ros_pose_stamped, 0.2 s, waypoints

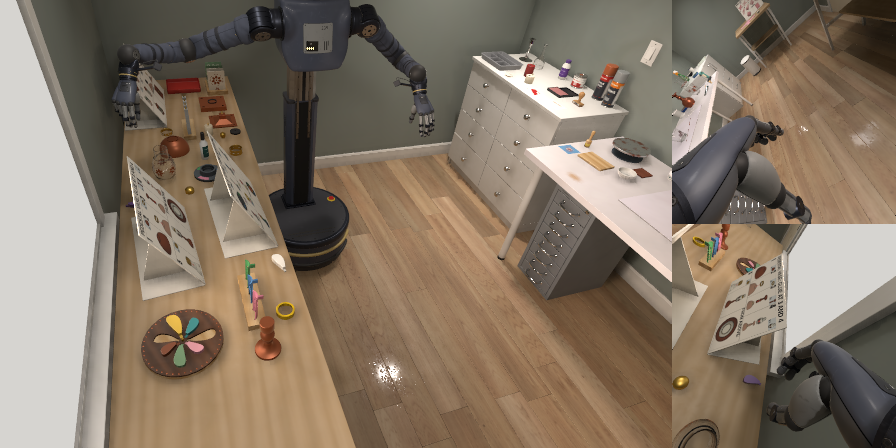R 297 -735 1070, 0 1 -100, 95 -32 0, 40, tips 15 19 125, 23 74 125, 6 74 125, -10 40 66, -21 39 59. L 387 381 972, 0 0 -100, -100 0 0, 96, tips 15 12 123, 21 -106 124, 4 -106 125, -13 -107 122, -28 -104 102. Base. Camera 1898 -580 1890, -70 29 -65, 32 94 7
right_pose: {position: {x: 0.2974, y: -0.7351, z: 1.0704}, orientation: {x: -0.813, y: -0.582, z: -0.002, w: 0.002}}
right_gripper: {position: 0.0396}
right_thumb: {thumb_x: 0.0152, thumb_y: 0.0194, thumb_z: 0.1247}
right_index: {index_x: 0.0234, index_y: 0.0738, index_z: 0.1253}
right_middle: {middle_x: 0.0063, middle_y: 0.0741, middle_z: 0.1254}
right_ring: {ring_x: -0.0095, ring_y: 0.0398, ring_z: 0.0657}
right_little: {little_x: -0.0213, little_y: 0.0391, little_z: 0.0594}
left_pose: {position: {x: 0.3867, y: 0.3807, z: 0.9723}, orientation: {x: 0.707, y: -0.707, z: 0.000, w: 0.000}}
left_gripper: {position: 0.0960}
left_thumb: {thumb_x: 0.0150, thumb_y: 0.0120, thumb_z: 0.1231}
left_index: {index_x: 0.0211, index_y: -0.1057, index_z: 0.1242}
left_middle: {middle_x: 0.0040, middle_y: -0.1062, middle_z: 0.1253}
left_ring: {ring_x: -0.0126, ring_y: -0.1069, ring_z: 0.1215}
left_little: {little_x: -0.0282, little_y: -0.1044, little_z: 0.1022}
base: {forward: 0.0000, left: 0.0000, turn_left: 0.000}

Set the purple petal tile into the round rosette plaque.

right_pose: {position: {x: 0.3209, y: -0.7507, z: 1.0737}, orientation: {x: -0.768, y: -0.641, z: -0.004, w: -0.002}}
right_gripper: {position: 0.0393}
right_thumb: {thumb_x: 0.0153, thumb_y: 0.0194, thumb_z: 0.1248}
right_index: {index_x: 0.0234, index_y: 0.0740, index_z: 0.1253}
right_middle: {middle_x: 0.0063, middle_y: 0.0745, middle_z: 0.1250}
right_ring: {ring_x: -0.0096, ring_y: 0.0397, ring_z: 0.0657}
right_little: {little_x: -0.0213, little_y: 0.0389, little_z: 0.0598}
left_pose: {position: {x: 0.3867, y: 0.3808, z: 0.9722}, orientation: {x: 0.707, y: -0.707, z: 0.000, w: 0.000}}
base: {forward: -0.0001, left: 0.0000, turn_left: 0.000}
